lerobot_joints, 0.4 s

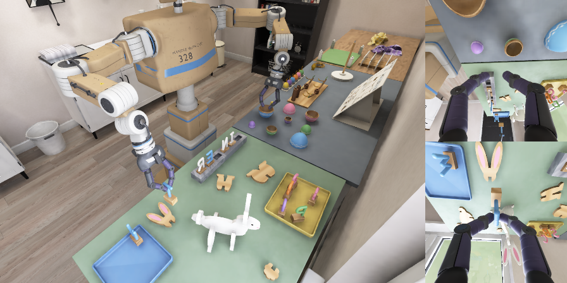R joints 100 73 -102 87 -67 0 11, 440 -526 968, 34 3 -94, -5 100 1, 6, tips 0 -10 146, 0 12 147. L joints 94 32 -107 91 -57 12 -29, 427 167 916, 0 -34 -94, 100 0 0, 23, tips 0 20 146, 0 -20 147. Torso joints 540. Base. Camera 846 -764 1547, -49 57 -66, 77 63 -2
{"right_j1.pos": 100.2, "right_j2.pos": 73.4, "right_j3.pos": -101.9, "right_j4.pos": 86.9, "right_j5.pos": -67.4, "right_j6.pos": -0.2, "right_j7.pos": 11.0, "right_grip.pos": 4, "right_thumb_x.pos": 0.0, "right_thumb_y.pos": -10.4, "right_thumb_z.pos": 146.1, "right_index_x.pos": 0.0, "right_index_y.pos": 11.7, "right_index_z.pos": 146.9, "left_j1.pos": 93.8, "left_j2.pos": 32.3, "left_j3.pos": -107.4, "left_j4.pos": 90.9, "left_j5.pos": -56.6, "left_j6.pos": 12.4, "left_j7.pos": -29.5, "left_grip.pos": 18, "left_thumb_x.pos": 0.0, "left_thumb_y.pos": 20.1, "left_thumb_z.pos": 145.9, "left_index_x.pos": 0.0, "left_index_y.pos": -19.7, "left_index_z.pos": 146.5, "t1.pos": 540.1, "forward.pos": 0.0, "left.pos": 0.0, "turn_left.pos": 0.0}

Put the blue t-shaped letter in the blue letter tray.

{"right_j1.pos": 97.6, "right_j2.pos": 72.8, "right_j3.pos": -102.4, "right_j4.pos": 83.5, "right_j5.pos": -64.5, "right_j6.pos": -1.3, "right_j7.pos": 11.6, "right_grip.pos": 0, "right_thumb_x.pos": 0.0, "right_thumb_y.pos": -3.8, "right_thumb_z.pos": 143.5, "right_index_x.pos": 0.0, "right_index_y.pos": 1.9, "right_index_z.pos": 143.0, "left_j1.pos": 93.8, "left_j2.pos": 32.3, "left_j3.pos": -107.4, "left_j4.pos": 90.9, "left_j5.pos": -56.6, "left_j6.pos": 12.4, "left_j7.pos": -29.5, "left_grip.pos": 18, "left_thumb_x.pos": 0.0, "left_thumb_y.pos": 19.8, "left_thumb_z.pos": 146.5, "left_index_x.pos": 0.0, "left_index_y.pos": -19.5, "left_index_z.pos": 146.8, "t1.pos": 540.1, "forward.pos": 0.0, "left.pos": 0.0, "turn_left.pos": 0.0}
